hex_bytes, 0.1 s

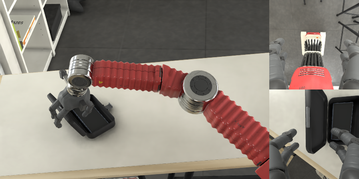R -295 1051 956, -33 93 17, 79 17 59, 76, tips 18 -46 147, 18 46 147, -18 45 147, -18 -46 147. L -87 986 462, 0 100 0, 12 0 99, 126, tips 18 74 147, 18 -74 147, -18 -74 147, -18 74 147. Camera 1179, -6 71 71, 100 8 0

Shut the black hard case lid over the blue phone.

7DE826856800800800661800800800800800800800800800800800800800800800800800800000800800800800800800800800800800800800
